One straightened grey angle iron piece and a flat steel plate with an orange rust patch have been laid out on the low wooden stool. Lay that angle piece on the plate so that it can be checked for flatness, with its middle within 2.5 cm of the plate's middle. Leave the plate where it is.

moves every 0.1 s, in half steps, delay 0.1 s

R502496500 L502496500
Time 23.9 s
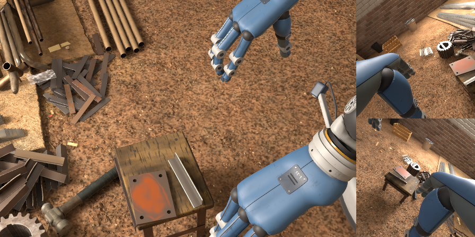C551 R547717474500600500410500457154t526483696i537667699m507668700r478668694e541550485 L535708353500600500590500543154t526517696i537333698m507332700r478331694e607548324

hold
Ri501500500m501500500r500484502
Ri503500500m502500500r500434490
Ri504500500m503500500r502406454
Rm503500500r504420417
Rr504464426
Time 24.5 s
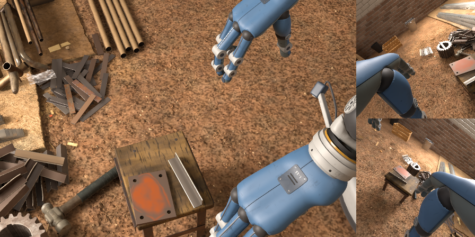C551 R547717474500600500410500457154t526483696i540667699m509668700r479583666e541550485 L535708353500600500590500543154t526517696i537333698m507332700r478331694e607548324

Rr502493460
Rr500500489
Rt500501500i501498501m500499500
R496498490t500509502i501487501m500491500r500500499
R486500478t500514502i500485501m500488500
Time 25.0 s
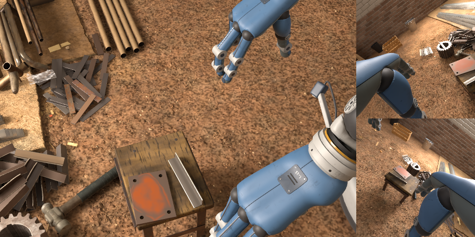C551 R547717474500600500410500457154t526483696i542666699m511667700r481564607e541550485 L535708353500600500590500543154t526517696i537333698m507332700r478331694e607548324

R475502462t500514502i500489500m500488500
R465504450i500490499m500488500
R457508439t500504500i500489500m500488500
R449510427i500489500m500488500
R443514419t500502498i500487500m500488500
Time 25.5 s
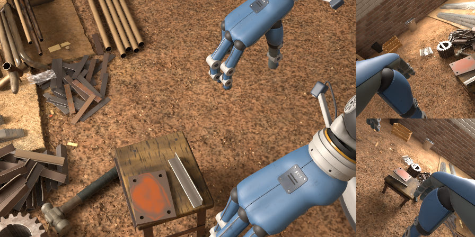C551 R540719465501600500409501457118t527499699i542642700m511645700r482564607e542549478 L535708353500600500590500543154t526517696i537333698m507332700r478331694e607548324

R439516411t500508499i500488500m500488500
R435520407t500510500i500488500m500488500
R433522401t500511500i500488500m500488500
R429526399t500511500i500488500m500488500
R427526397t500511500i500488500m500488500
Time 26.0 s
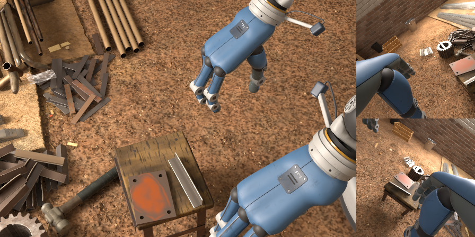C551 R528723449501600500410501457089t527511698i542624700m511628700r482564607e543550469 L535708353500600500590500543154t526517696i537333698m507332700r478331694e607548324

R429528397t500511500i500488500m500488500
R433530397t500511500i500489500m501488500
R435536401t500511500i500495500m501489500
R437540407t500511500i500496500m500495500
R441546415t500512500m500497500
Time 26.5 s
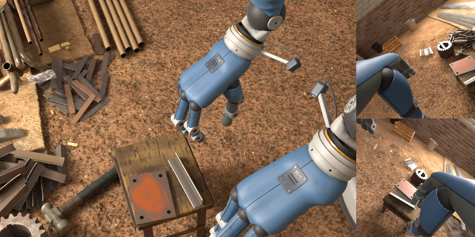C551 R513732427502600501410502457053t527529698i542608700m511608700r482564607e546557454 L535708353500600500590500543154t526517696i537333698m507332700r478331694e607548325

R447550423498500506500t500512500
R455554433t500502499i500498499m500497499
R463556447t500507498i500495499m500495498r500501496
R473554462t500502500i500499500m500499500r500500499
R484550478t500508499i500498500m500498500r500500498
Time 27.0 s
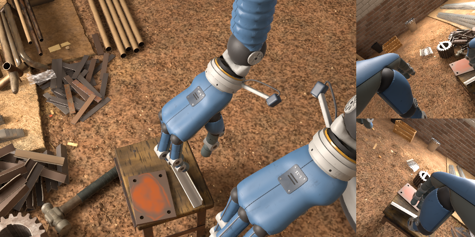C551 R504741415502600500410502457038t527540697i542604699m511604698r482565605e548567448 L535708353500600500590500543154t526517696i537333698m507332700r478331694e607548325

R492538492t501511498i499497499m500497499r500500495
R498522498t500499500i500502500m500501500r500500502
Rt499497502i500504501m500503501
hold
hold
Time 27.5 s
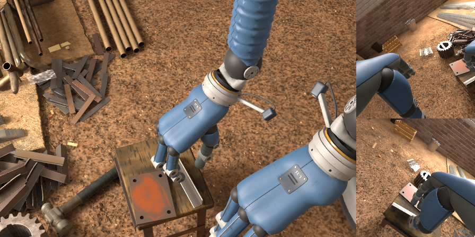C551 R502748413500600500410500457037t527543698i541606700m511606699r482564606e550575447 L535708353500600500590500543154t526517696i537333698m507332700r478331694e607548325

Rm500501500
hold
hold
Rt500500499
R502494500
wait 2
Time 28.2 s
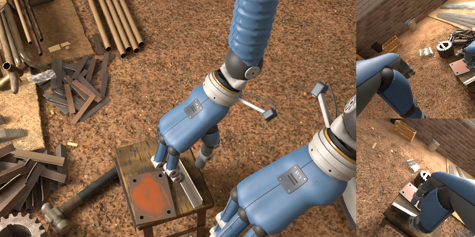C551 R503748413500600500410499457038t526543698i541607700m511607699r482565607e550576447 L535708353500600500590500543154t526517696i537333698m507332700r478331694e607548325

R500494500
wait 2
R502504500
R502512500
R502524502
R500532502
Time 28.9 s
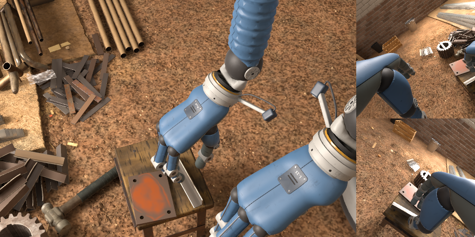C551 R502749413500600500410500457038t526543698i541607700m511607699r482565607e550576447 L535708353500600500590500543154t526517696i537333698m507332700r478331694e607548325

R500536502
R498536500
R500532500
R500524500
R502516500
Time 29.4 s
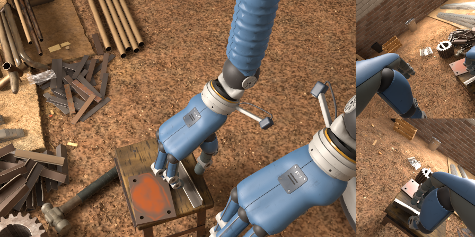C551 R502756414500600500410500457039t526543698i541607700m511607699r482565607e551584447 L535708353500600500590500543154t526517696i537333698m507332700r478331694e607548325

hold
hold
hold
hold
Rt500504500i500494500m500495500
hold
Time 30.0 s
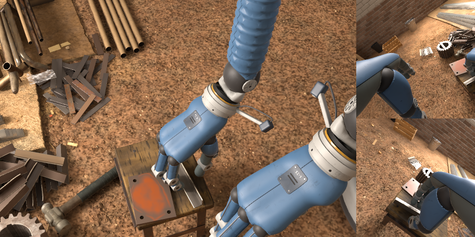C551 R502758414500600500410500457038t526543698i541607700m511607699r482565607e552586447 L535708353500600500590500543154t526517696i537333698m507332700r478331694e607548325

Ri500494499m500495500
Rt500503500i500494500m500495500
Rt500503500i500495500m500495500
Rt500503500i500496500m500495500
Rt500503500i500494500m500495500
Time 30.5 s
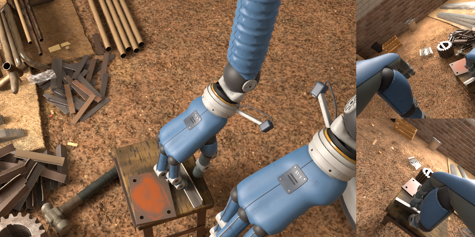C551 R502758414500600500410500457023t527549698i541596700m511598699r482565607e552586447 L535708353500600500590500543154t526517696i537333698m507332700r478331694e607548325

Rt500504500m500495500
Ri500495500m500495500
Rt500504500i500494500m500495500
Rt499504500i500494500m500495500
Rt499504500i500494500m500495500
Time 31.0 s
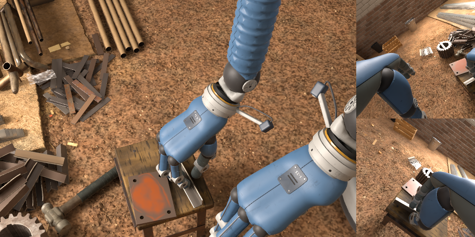C551 R502758414500600500410500457011t527553698i542589700m511591700r482565607e552586447 L535708353500600500590500543154t526517696i537333698m507332700r478331694e607548325

Rt500504500m500495500
Rt500504500i500499499m500496500
Rt500504500
Rt500499500i500499500m500499500
Rt501507498i499495499m499496498r500500498
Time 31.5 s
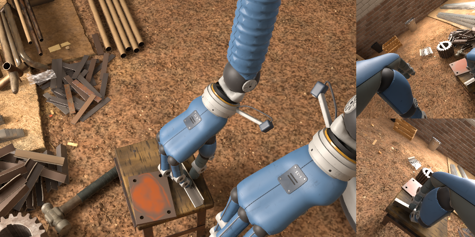C551 R502758414500600500410499457001t526558698i542586700m511585700r482565607e552586447 L535708353500600500590500543154t526517696i537333698m507332700r478331694e607548325

Rt502516495i498490497m499492496r500500495
Rt502523492i497488495m499489494
Rr500500495
Rm499489495r500500495
Ri498489496
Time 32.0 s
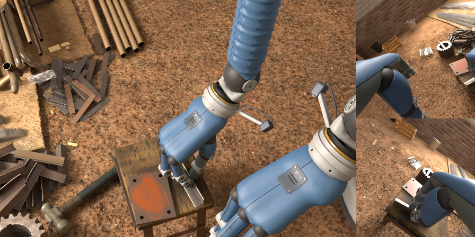C551 R502758414500600500410499457000t526560697i541583699m511584699r482565601e552587447 L535708353500600500590500543154t526517696i537333698m507332700r478331694e607548325

Rr500501496
Rr500501496
hold
Rr500501496
hold
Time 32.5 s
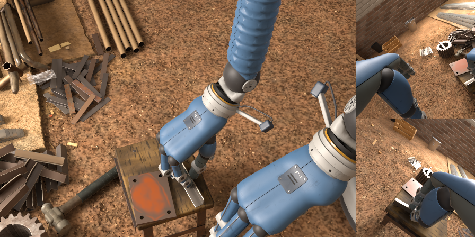C551 R502758414500600500410499457000t527560697i542583699m511583699r482566594e552587447 L535708353500600500590500543154t526517696i537333698m507332700r478331694e607548325

R502492500r500502497
R502488500
R500480500r499502498
R500474500
R498470500
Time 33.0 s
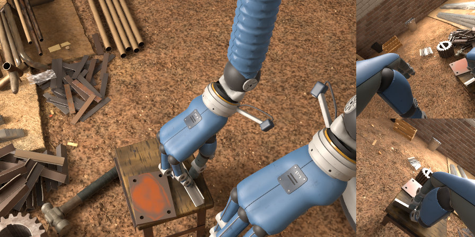C551 R502757414499600500410499457000t527560697i542583699m511583699r481569590e551585447 L535708353500600500590500543154t526517696i537333698m507332700r478331694e607548325

R498468500
R496468498
R496472496
R498480496
hold
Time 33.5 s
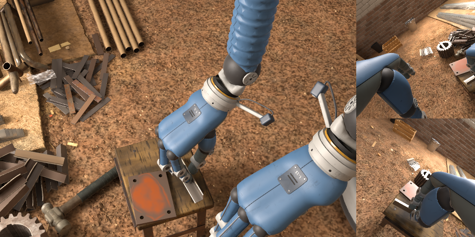C551 R502752413499600500410499457000t527560697i542583699m511583699r481569590e550580447 L535708353500600500590500543154t526517696i537333698m507332700r478331694e607548325

hold
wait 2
R494490496500502500500
R488488492500504502500
R478484486500506502500
R474482484500508502500
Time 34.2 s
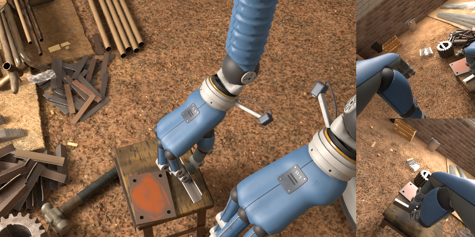C551 R500751413500600500409499458000t527560697i542583699m511583699r481569590e550579446 L535708353500600500590500543154t526517696i537333698m507332700r478331694e607548325

R466482480500510502500
R464484481500512502500
R460486477500514502500
R458488477500514504500
R456490477500514504500
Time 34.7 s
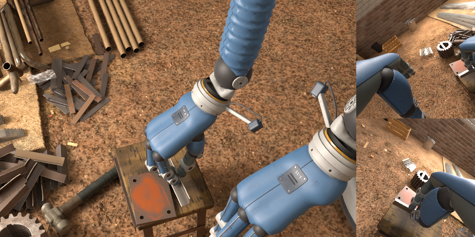C551 R493749409499600499406499465000t527560697i542583699m511583699r481569590e552579441 L535708353500600500590500543154t526517696i537333698m507332700r478331694e607548325

R456494477500514504500
R456500473500514506500
R458506475500514506500
R462512477500512506500
R470514480500510506500
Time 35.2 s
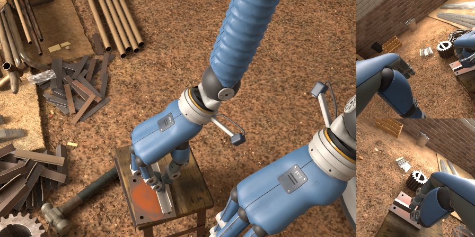C551 R485749404498600499404498474000t527560697i542583699m511583699r481569590e556583437 L535708353500600500590500543154t526517696i537333698m507332700r478331694e607548325

R480516484500508506500
R490516490500508504500
R496514494
R500512498
R500510500
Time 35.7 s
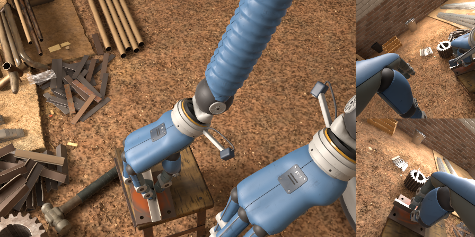C551 R480754401497600499402497480000t527560697i542583699m511583699r481569590e561592432 L535708353500600500590500543154t526517696i537333698m507332700r478331694e607548325

R502508502
R502506502
R500502502
R500500502
R502498502500500502500
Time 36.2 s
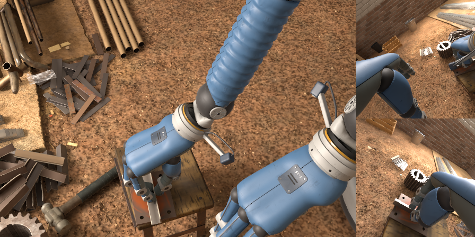C551 R480756401496600499402496480000t527560697i542583699m511583699r481569590e562594432 L535708353500600500590500543154t526517696i537333698m507332700r478331694e607548325

hold
hold
hold
Rt502516495i498492497m499492496
Rt501506499i499497499m500497499
Rt500499500i500501500m500501500
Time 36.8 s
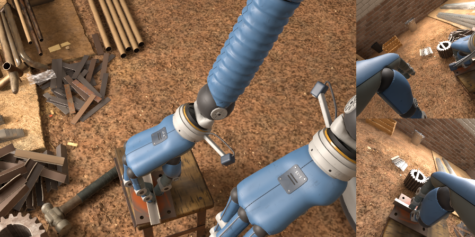C551 R480756401495600499402495480000t527559698i542583700m512584700r481569590e562595432 L535708353500600500590500543154t526517696i537333698m507332700r478331694e607548325

Rt500498500i500502500m500502500
Rt500497499i500504500m500503499
R502498502t500496500i500505501m500504500
Rt500488500i500515501m500517500r501497507
Rt500485501i501518500m500517500r500498508
Rt500490500i501518499m500515500r500498508
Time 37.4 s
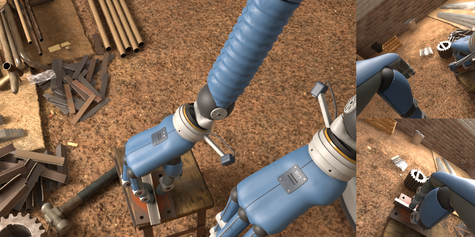C551 R480757401496600499402496480019t526550698i542594700m512596699r481567593e562595432 L535708353500600500590500543154t526517696i537333698m507332700r478331694e607548325

Rt500497500i500510499r500499509
Ri499503500r501499508
Rr501499506
Rr500499503
Ri500499500
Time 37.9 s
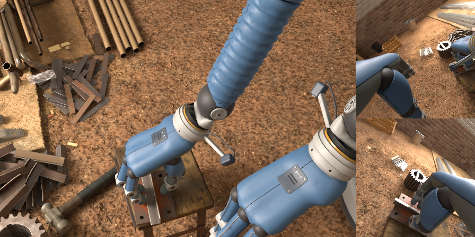C551 R480757401496600499402496480037t526544698i542607700m512606699r482565605e562595432 L535708353500600500590500543154t526517696i537333698m507332700r478331694e607548325

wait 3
R502480502t500495500i500505500m500505500
R502464504500498500500t500487500i500513500m500513500
R502442506t500479500i500520500m500520500
R504428508500496498500t500475500i500524500m499522500
R510418512502494496500t500473500i500526500m499524500
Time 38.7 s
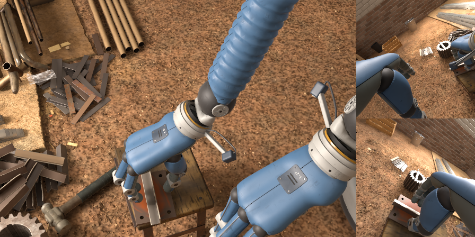C551 R480753402495600499402495479060t526532698i542618700m512619700r481564606e560591432 L535708353500600500590500543154t526517696i537333698m507332700r478331694e607548325

R516410518t500475500i500526500m500527500
R526406526502492494500t500473500i500523500m500528500
R536406535t501481500i499518500m500526500
R549414545500492494500t501488499
R559424551500492494500t500492498
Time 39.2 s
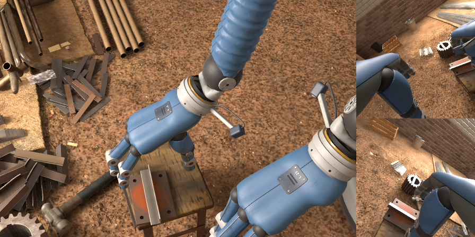C551 R484735406495600500403495475148t527489698i542661700m511664700r481564606e554566436 L535708353501600500590500543154t526517696i537333698m507332700r478331694e607548325

R567438559502492492500i500506499
R573450561502492492500
R573460565502492492500
R573468567
R567476563500494494500
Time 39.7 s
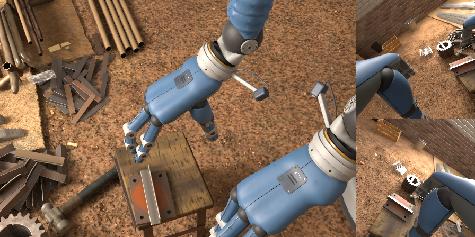C551 R496725416496600500404496471154t526483696i541666699m511668700r481564606e550554443 L535708353500600500590500543154t526517696i537333698m507332700r478331694e607548325

R561482557500494494500
R553486549500494494500
R545488539
R530492526
R516494514
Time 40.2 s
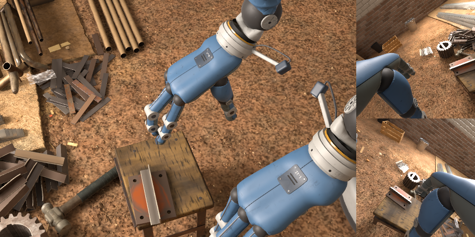C551 R507721427498600499406498467154t526483696i541666699m511668700r481564606e547548451 L535708353500600500590500543154t526517696i537333698m507332700r478331694e607548325

hold
hold
hold
hold
hold
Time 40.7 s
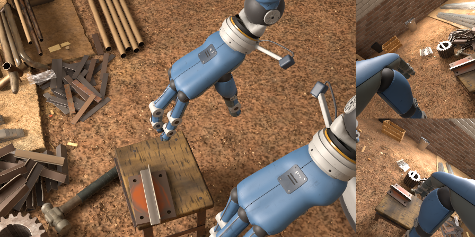C551 R509721429499600499406499467154t526483696i541666699m511668700r481564606e547547453 L535708353500600500590500543154t526517696i537333698m507332700r478331694e607548325

hold
hold
hold
hold
hold
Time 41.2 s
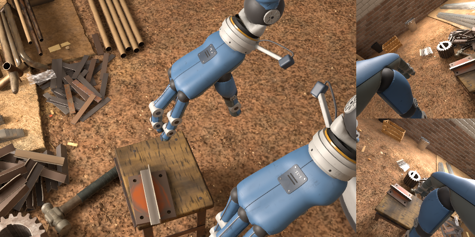C551 R509721429499600499406499467154t526483696i541666699m511668700r481564606e547547453 L535708353500600500590500543154t526517696i537333698m507332700r478331694e607548325

hold
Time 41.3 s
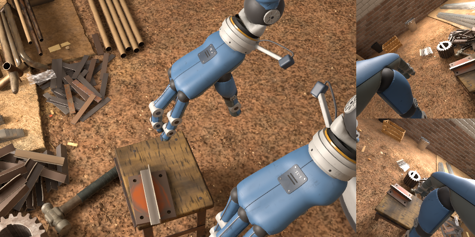C551 R509721429499600499406499467154t526483696i541666699m511668700r481564606e547547453 L535708353500600500590500543154t526517696i537333698m507332700r478331694e607548325

hold
hold
hold
hold
hold
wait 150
done
